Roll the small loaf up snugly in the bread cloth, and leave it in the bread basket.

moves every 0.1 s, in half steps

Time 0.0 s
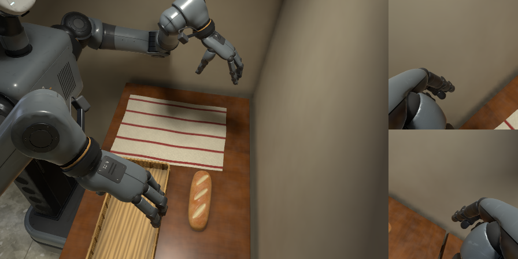C550 R478633318500600500597500477096t517487622i529606624m506607625r482607621e390644298 L528653434500600500402500522096t517513622i529394623m506393625r482393621e478672495

hold
R506504509
R518510522500498500500
R526518532
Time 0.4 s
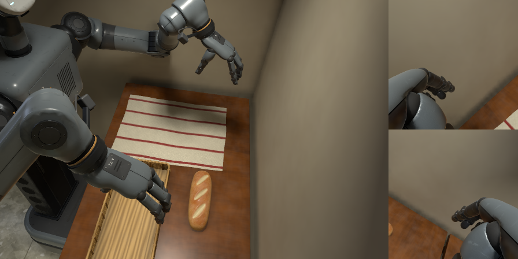C550 R481635321500600500598500478096t517487622i529606624m506607625r482607621e392644298 L528653434500600500402500522096t517513622i529394623m506393625r482393621e478672495

R532524535500498500500
R533528537500496500500
R533530537
R535534540500496498500
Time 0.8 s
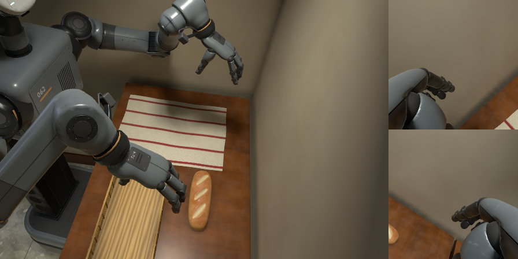C550 R487640328500600500598500480096t517487622i529606623m506607625r482607621e399646299 L528653434500600500402500522096t517513622i529394623m506393625r482393621e478672495

R536536542500496498500
R538540545500496500500
R539540547
R538544545500496500500
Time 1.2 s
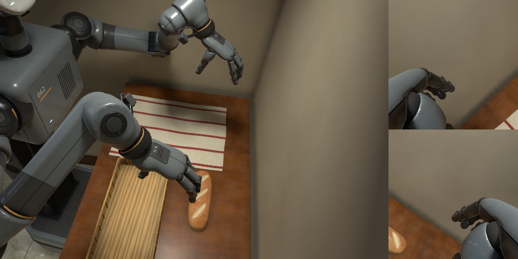C550 R495648337500600500598500482096t517487622i529606623m506607625r482607621e407650300 L528653434500600500402500522096t517513622i529394623m506393625r482393621e478672495

R536548542
R534552542500496498500
R536554542
R536556542500498500500
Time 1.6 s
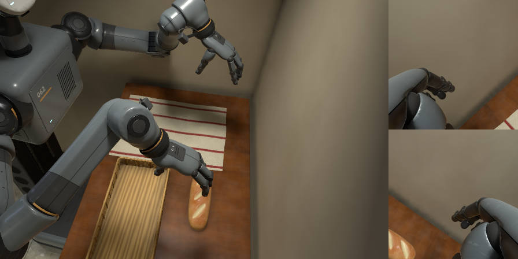C550 R504661348500600499599500485096t517487622i529606623m506607625r482607621e414655303 L528653434500600500402500522096t517513622i529394623m506393625r482393621e478672495

R534558542500496500500
R532558541
R529558539
R525558536500498498500
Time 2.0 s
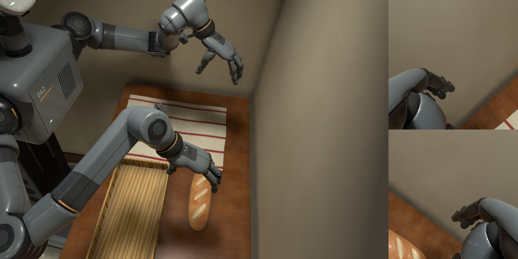C550 R511673357500600499599500487096t517487622i529606623m506607625r482607621e421661307 L528653434500600500402500522096t517513622i529394623m506393625r482393621e478672495

R526560532
R525560530500498500500
R523558529
R521558527
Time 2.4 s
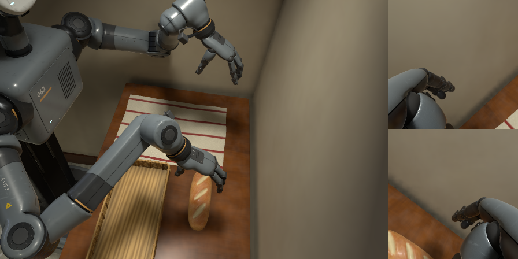C550 R516685362500600499599500488096t517487622i529606623m506607625r482607621e425667310 L528653434500600500402500522096t517513622i529394623m506393625r482393621e478672495

R518558524500498498500
R514556521
R511556517
R509554516e503518507
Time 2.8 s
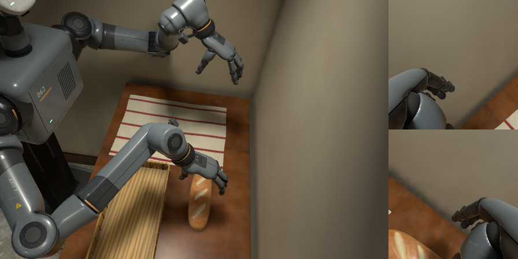C550 R519699367500600499599500489096t517487622i529606623m506607625r482607621e426672313 L528653434500600500402500522096t517513622i529394623m506393625r482393621e478672495

R507552514
R508546512
R508544512
R505530507
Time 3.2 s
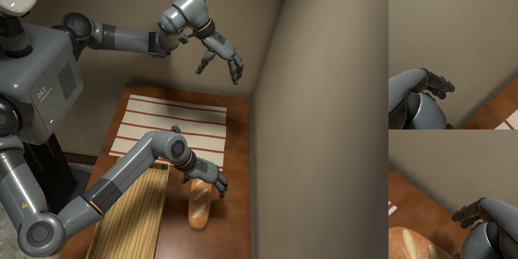C550 R521709370500600499599500489096t517487622i529606623m506607625r482607621e427676315 L528653434500600500402500522096t517513622i529394623m506393625r482393621e478672495

R502514502500498500500
R500502500
hold
hold
hold
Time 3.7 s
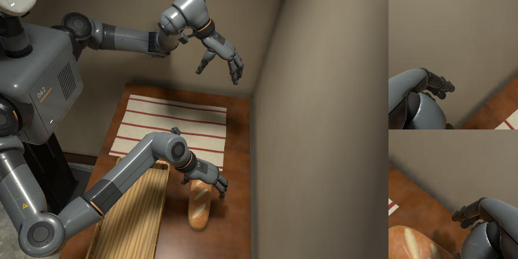C550 R521709370500600499599500490096t517487622i529606623m506607625r482607621e427677315 L528653434500600500402500522096t517513622i529394623m506393625r482393621e478672495

R500512502
R500524502
R500534502
R500540500
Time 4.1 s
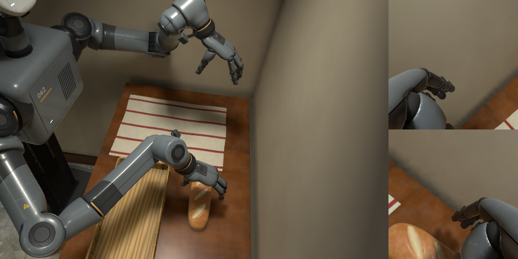C550 R521714370500600499599500490096t517487622i529606623m506607625r482607621e426679316 L528653434500600500402500522096t517513622i529394623m506393625r482393621e478672495

R500546500
R500546502
R499544504502502500500
R502542502
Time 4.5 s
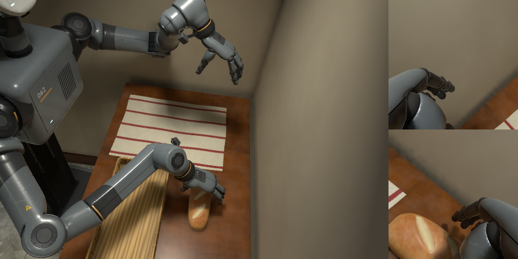C550 R521723371500600500599500489096t517487622i529606623m506607625r482607621e425683317 L528653434500600500402500522096t517513622i529394623m506393625r482393621e478672495

R502538500
R500530498e496504501
R500516500
hold
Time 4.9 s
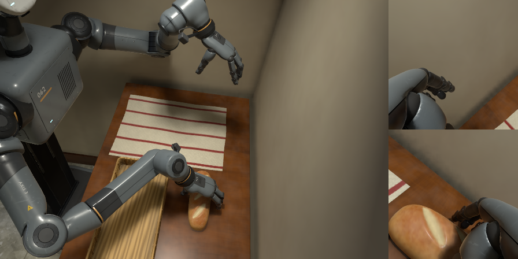C550 R522730370500600500599500489096t517487622i529606623m506607625r482607621e424685318 L528653434500600500402500522096t517513622i529394623m506393625r482393621e478672495

hold
hold
Rt500505501i499495501m500494500r500495500
Rt500511502i499489501m500489500r501489500
Ri499488501m500488500r501488500
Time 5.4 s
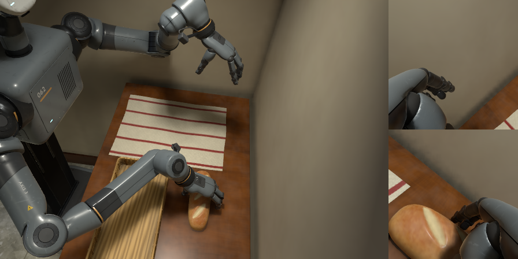C550 R522730371500600500599500489092t517492623i528600625m506601625r483601621e424685318 L528653434500600500402500522096t517513622i529394623m506393625r482393621e478672495

Rt500512500i499488500m500488500r501489500
Rt500511500i499488500m500488500r501488500
Rt500510500i499489500m500488500r501488500
Rt500497500i500501500r501488500
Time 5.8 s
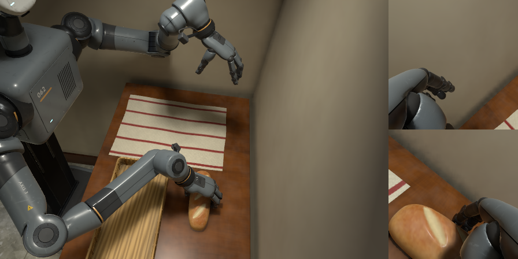C550 R522730371500600500599500489070t517502623i527588625m506588625r484587621e424685318 L528653434500600500402500522096t517513622i529394623m506393625r482393621e478672495

Rt500506500i500499500m500501500r500500499
Rt500512500i500498500r500500499
Rt500517500i500495500m500502499r500501500
Rt500513500
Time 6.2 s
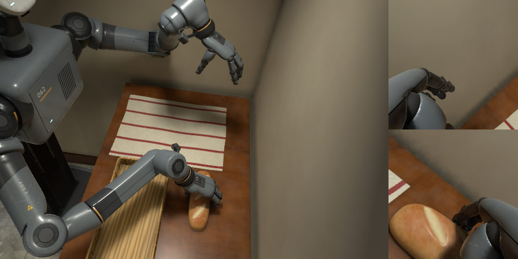C550 R522730371500600500599500489068t517504623i527588625m506589625r484586621e424685318 L528653434500600500402500522096t517513622i529394623m506393625r482393621e478672495

Rt500512500i499493500m500495500
Ri499492500r500498500
hold
Rt501510500m500497500
hold
Rt501511500i500493500m500496500r500498500
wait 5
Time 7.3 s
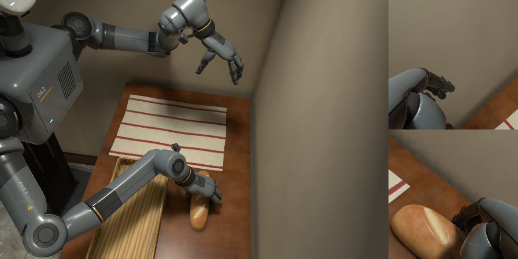C550 R522730371500600500599500489060t517509624i527585625m506585625r484584621e424685318 L528653434500600500402500522096t517513622i529394623m506393625r482393621e478672495

R498492500r500499500
R498484502t501508500
R497478504t501507500i500495500
R495476503t501506500r500499500
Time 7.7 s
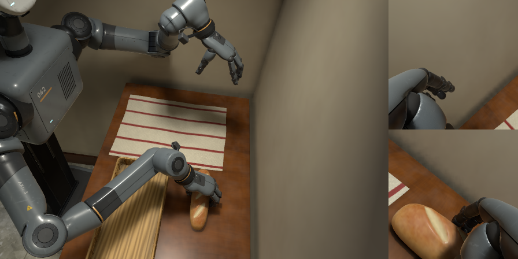C550 R521727371500600500599500489059t517509624i527584625m506584625r484584621e424684318 L528653434500600500402500522096t517513622i529394623m506393625r482393621e478672495

R495472503i500496500m500498499
R495472503
R495472503
R496474501498498500500m500499500
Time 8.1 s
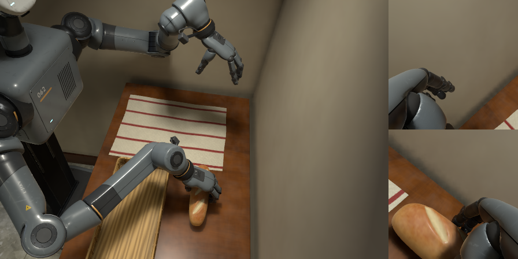C550 R520722372500600500599500489059t517509624i527584625m506584624r484583621e425682317 L528653434500600500402500522096t517513622i529394623m506393625r482393621e478672495

R498476502
R497480504500500500500t500505500
R500488502r500499500
R500496500
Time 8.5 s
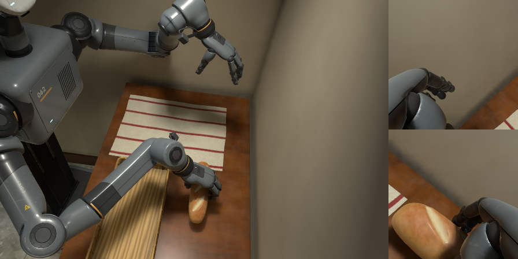C550 R520718372500600500599500489060t517509624i527584625m506585625r484583621e425681316 L528653434500600500402500522096t517513622i529394623m506393625r482393621e478672495

R500498500
hold
hold
R502496513
R505492527
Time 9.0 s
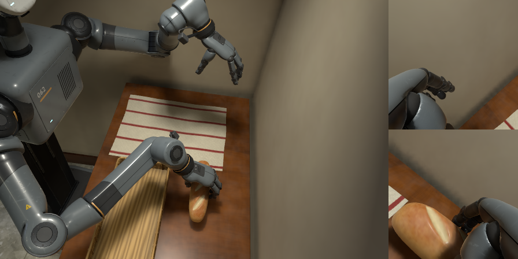C550 R520717374500600500599500489060t517509624i527584625m506585625r484583621e426681317 L528653434500600500402500522096t517513622i529394623m506393625r482393621e478672495

R507490536
R506490540
R503490544
R503492547
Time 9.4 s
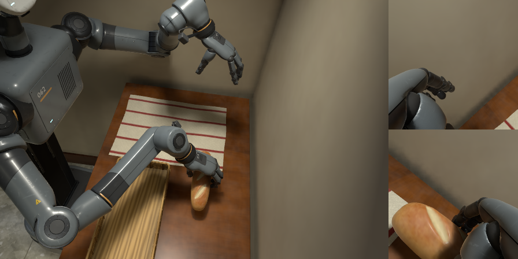C550 R521716382500600500599500489060t517509624i527584625m506585625r484583621e431682322 L528653434500600500402500522096t517513622i529394623m506393625r482393621e478672495

R502492549e527496526
R504492552
R502494551
R497496553
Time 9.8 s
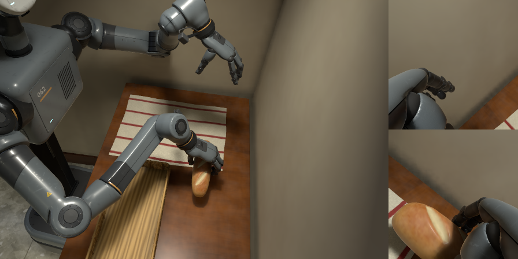C550 R522714394500600500599500489060t517509624i527584625m506585625r484583621e437682328 L528653434500600500402500522096t517513622i529394623m506393625r482393621e478672495

R495496554
R495496556500502500500
R494496558
R494496558
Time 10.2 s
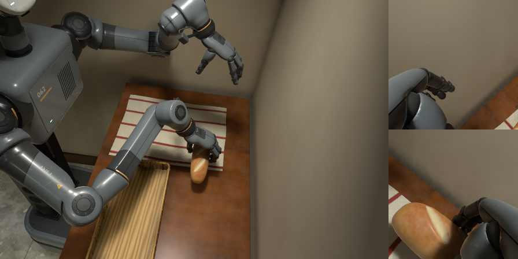C550 R521714406500600500599500488060t517509624i527584625m506585625r484583621e442683336 L528653434500600500402500522096t517513622i529394623m506393625r482393621e478672495

R490498559
R486498558e519498535
R480498559
R473500560
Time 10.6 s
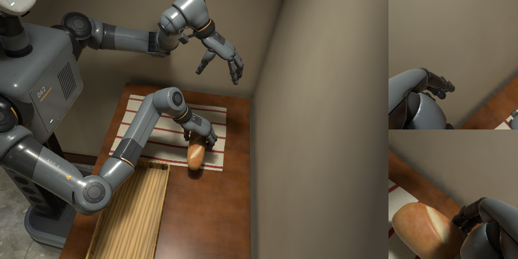C550 R517714419500600500599500488060t517509624i527584625m506585625r484583621e446683344 L528653434500600500402500522096t517513622i529394623m506393625r482393621e478672495

R468502565
R464506564
R463506560
R462508556
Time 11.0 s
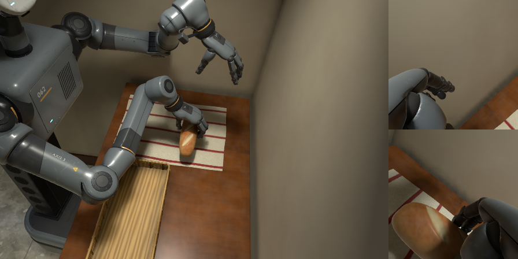C550 R510715432500600500599500488060t517509624i527584625m506585625r484583621e448685352 L528653434500600500402500522096t517513622i529394623m506393625r482393621e478672495

R465510552500502500500e505504534
R470510547
R475510540
R479512532
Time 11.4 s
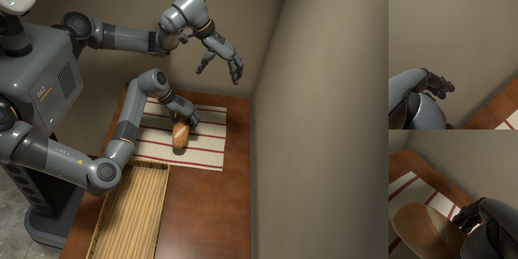C550 R504718442500600499599500487060t517509624i527584625m506585625r484583621e449686359 L528653434500600500402500522096t517513622i529394623m506393625r482393621e478672495

R485514523
R488520518
R491530513
R494536511
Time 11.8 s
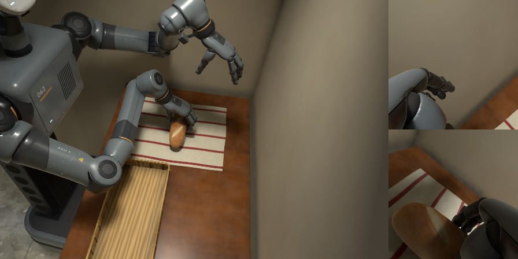C550 R502723445500600499599500487060t517509624i527584625m506585625r484583621e448688363 L528653434500600500402500522096t517513622i529394623m506393625r482393621e478672495

R496538509t499505500i501497500
R497534505
R498520502t499506500i500496500m500498500
R498506500
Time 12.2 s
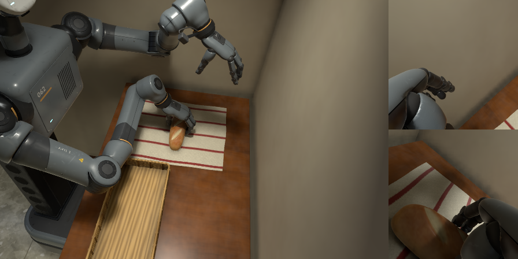C550 R501729446500600499599500487060t516509624i527584625m506584625r484583621e447690364 L528653434500600500402500522096t517513622i529394623m506393625r482393621e478672495

hold
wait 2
R500500500
R500502500t501507500i501497500
hold
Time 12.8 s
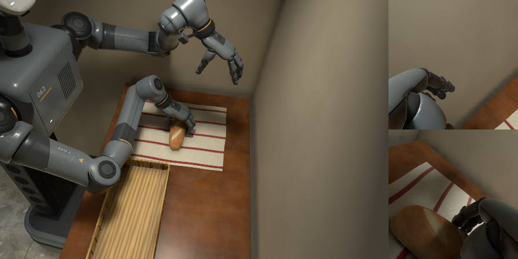C550 R501729446500600499599500487059t516509624i527584625m506584625r484583621e447691363 L528653434500600500402500522096t517513622i529394623m506393625r482393621e478672495

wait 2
R500500500t501503500i500498500m500499500
Rt499500500i500499500m500499500r500499500
Rt500499500i500501500m500501500r500501500
Rt500498500i500502500m500502500r500502500
Rt500498500i500503500m500503500r500503500
Rt500497500i500503500m500504500r500504500
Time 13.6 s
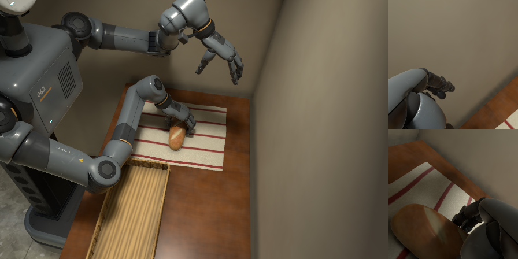C550 R501730446500600500599500487065t516506624i527587625m506587625r484586621e447691364 L528653434500600500402500522096t517513622i529394623m506393625r482393621e478672495

Rt500492500i501509500m500509500r499510500
Rt501487500i501510500m500514500r499514500
Rt501487499i501511500m500513500r499514500
hold
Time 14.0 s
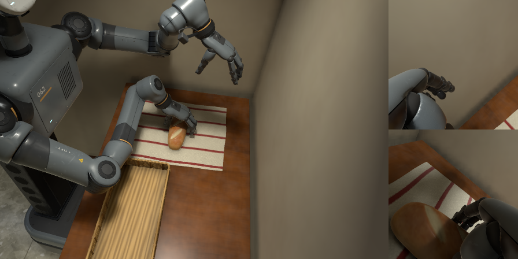C550 R501730446500600500599500487092t517492623i528599625m506601625r483601621e447691364 L528653434500600500402500522096t517513622i529394623m506393625r482393621e478672495

Ri500505500
hold
Rm500501500
hold
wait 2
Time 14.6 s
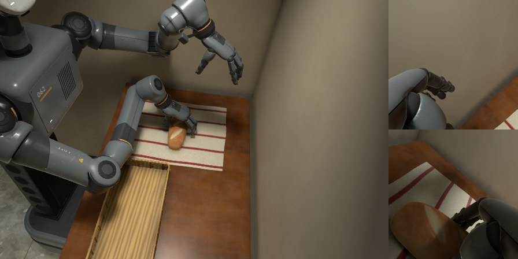C550 R501730446500600500599500487095t517491623i529601625m506603625r482603621e447691363 L528653434500600500402500522096t517513622i529394623m506393625r482393621e478672495

R498482500e507488497
R498464498
R498454498
R498454498
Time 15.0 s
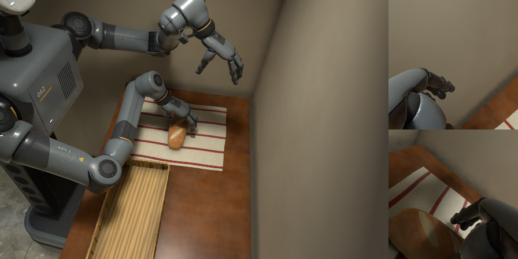C550 R501723446500600500599500487095t517491623i529601625m506603625r482603621e448688363 L528653434500600500402500522096t517513622i529394623m506393625r482393621e478672495

R500452498e515472495
R503456496e523456488
R506464491e520456484
R512472482
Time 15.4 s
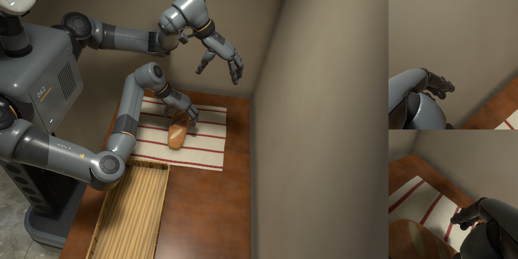C550 R501714445501600500599499487095t517491623i529601625m506603625r482603621e452681361 L528653434500600500402500522096t517513622i529394623m506393625r482393621e478672495

R521476468
R532480452
R542484443e496486458
R549488441
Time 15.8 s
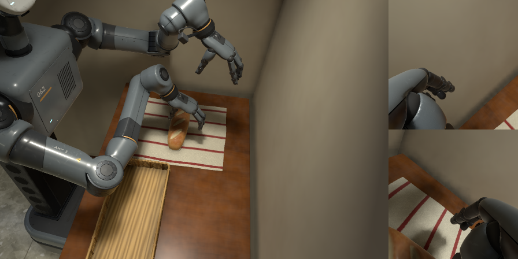C550 R508710436500600500599500487095t517491623i529601625m506603625r482603621e452678354 L528653434500600500402500522096t517513622i529394623m506393625r482393621e478672495

R550492447
R548498455
R547500459
R545500462
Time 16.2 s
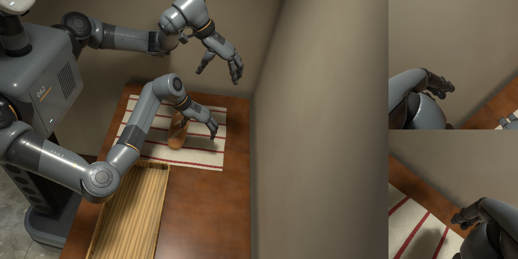C550 R519709425500600500599500487095t517491623i529601625m506603625r482603621e451676349 L528653434500600500402500522096t517513622i529394623m506393625r482393621e478672495

R544500466
R545500470e504486493
R544500474
R541500478
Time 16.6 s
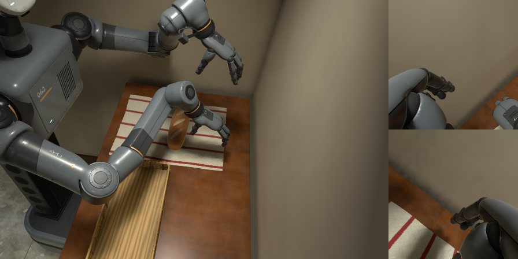C550 R528709419500600499599500487095t517491623i529601625m506603625r482603621e451674348 L528653434500600500402500522096t517513622i529394623m506393625r482393621e478672495

R537504481
R530504484
R516502491
R506500499500498498500
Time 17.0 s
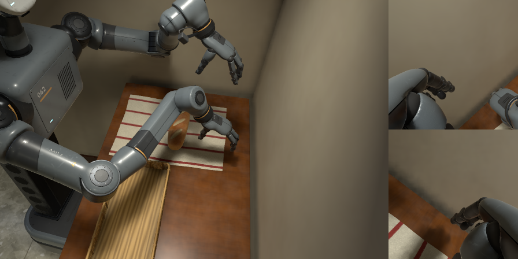C550 R535710415500600499599500487095t517491623i529601625m506603625r482603621e452673348 L528653434500600500402500522096t517513622i529394623m506393625r482393621e478672495

hold
hold
hold
L500496500
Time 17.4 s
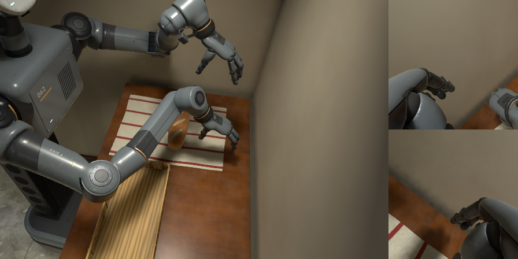C550 R535710416501600500599499488095t517491623i529601625m506603625r482603621e452673348 L528653434500600500402500522096t517513622i529394623m506393625r482393621e478672495

Re498490500 L500488500e500488500
R498500500e498486500 L498480500e500480502
Re496484499 L498474500e500474502
R498504500e496484501 L498470500e500472500
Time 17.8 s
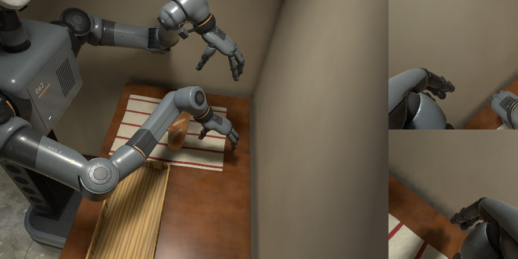C550 R535710416501600500599499488095t517491623i529601625m506603625r482603621e451670348 L528648434500600500402500522096t517513622i529394623m506393625r482393621e478668495

Re495478503 L500466500e500466500
Re495476503 L500462500e500462500
Re495478503 L500462500e500462500
Re495478505 L500460500e500460500
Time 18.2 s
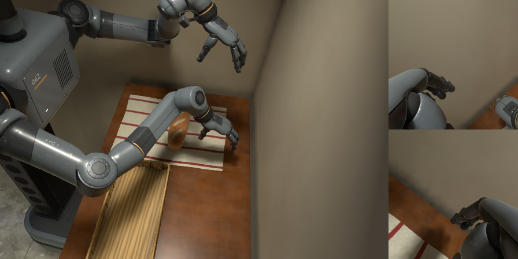C550 R535710416501600500599499488095t517491623i529601625m506603625r482603621e450666349 L528640434500600500402500522096t517513622i529394623m506393625r482393621e478660495

Re495476505 L500462500e500460502
Re495476505 L500464500e500464502
R500500500e495480503 L498470500e500470500
Re497484504 L500472500e500474500
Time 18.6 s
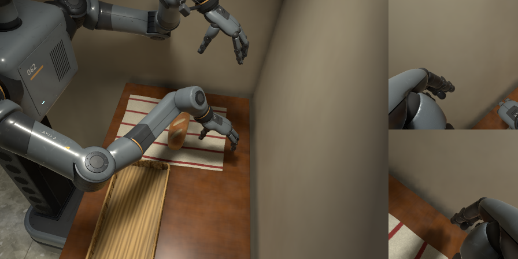C550 R535710415501600500599499488095t517491623i529601625m506603625r482603621e449661350 L528633434500600500402500522096t517513622i529394623m506393625r482393621e478652495

R500498500e497488504 L500480500e500480500
L500488500
hold
hold
